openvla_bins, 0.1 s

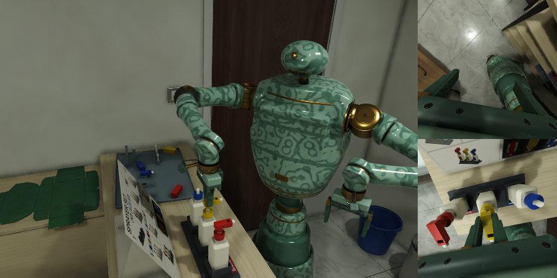R -3 210 1046, -2 91 42, -33 -40 85, 19. L 458 292 1050, -1 91 43, -82 -26 52, 110. Base. Camera 1694, 1 -91 -42

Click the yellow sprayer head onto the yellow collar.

128 129 129 128 128 128 0 128 128 128 128 128 128 255 128 128 128
